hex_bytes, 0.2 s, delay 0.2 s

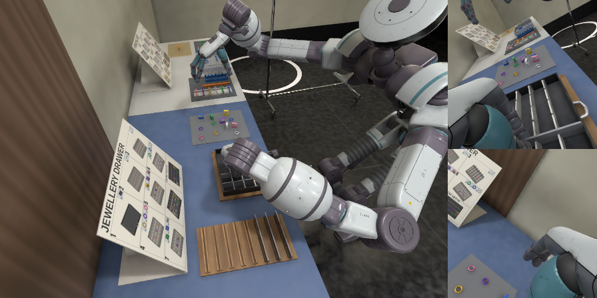R -72 508 1015, 0 100 0, -96 0 -28, 119, tips 21 -14 152, 30 130 154, 6 130 155. L 5 704 638, 2 99 10, 37 8 -92, 0, tips 22 -48 152, 25 -65 155, 9 -56 79. Base. Camera 742, -4 68 73, 100 5 0

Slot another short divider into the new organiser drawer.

80080080080080080000080080080080080080080080080080180181B800800800FFF800800800800800800800800800800800800
